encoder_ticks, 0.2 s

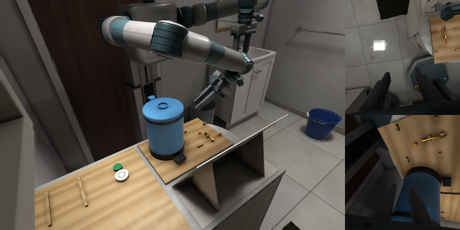R joints 94 6 -114 87 -60 100 18, 465 -63 202, -50 -43 -75, 79 -58 -19, 30. L joints 104 52 -92 128 -77 92 -113, 471 240 347, 1 -1 -100, -16 -99 1, 60. Torso joints 801. Base. Camera 968 -635 655, -64 53 -56, 66 75 -5
3113,2112,751,3034,1363,3188,2257,30,3237,2642,1006,3501,1167,3093,760,60,801,0,0,2048

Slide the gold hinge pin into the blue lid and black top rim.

3032,2037,680,2902,1349,3169,2380,30,3237,2640,1006,3501,1167,3093,761,60,800,0,0,2048
